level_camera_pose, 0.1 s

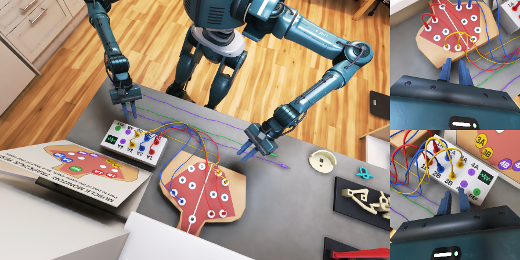R -216 736 372, 10 82 -56, -91 -16 -39, 19. L 222 695 202, -48 78 -40, -47 16 87, 19. Base. Camera 1632, 6 92 40, 100 -6 0
R446684343510582444409484461019 L556674301452578460453516587019 B500500500

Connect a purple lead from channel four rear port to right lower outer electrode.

R445682346504589454413480454019 L562671302463586464461521590019
